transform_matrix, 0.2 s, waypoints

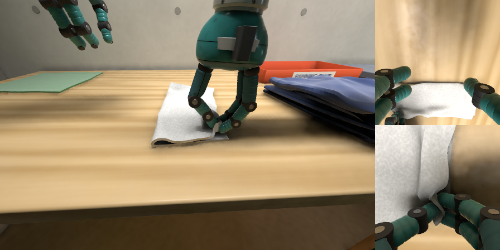R 395 -50 26, -1 6 -100, 5 -100 -6, 0, tips 0 -7 142, 12 7 145, -12 8 145. L 494 168 151, 6 -14 -99, 100 1 6, 60, tips 0 39 146, 12 -38 146, -12 -38 147. Base. Head 0 32. Camera 188 0 150, 85 0 -53, 0 -100 0
right matrix: 0.999 0.053 -0.008 0.395 0.054 -0.997 0.057 -0.050 -0.005 -0.058 -0.998 0.026; gripper: 0.000; thumb: 0.000 -0.007 0.142; index: 0.012 0.007 0.145; middle: -0.012 0.008 0.145
left matrix: 0.000 0.998 0.059 0.494 0.990 0.008 -0.139 0.168 -0.139 0.058 -0.989 0.151; gripper: 0.060; thumb: 0.000 0.039 0.146; index: 0.012 -0.038 0.146; middle: -0.012 -0.038 0.147
base: 0.000 0.000 0.000
head: 0.001 0.559

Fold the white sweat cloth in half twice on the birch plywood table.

right matrix: 0.999 0.054 -0.008 0.395 0.054 -0.997 0.058 -0.050 -0.005 -0.058 -0.998 0.026; thumb: 0.000 0.002 0.137; index: 0.012 0.004 0.140; middle: -0.012 0.005 0.140
left matrix: -0.006 0.998 0.059 0.494 0.990 0.014 -0.139 0.167 -0.140 0.058 -0.988 0.151; index: 0.012 -0.038 0.147
head: -0.004 0.559
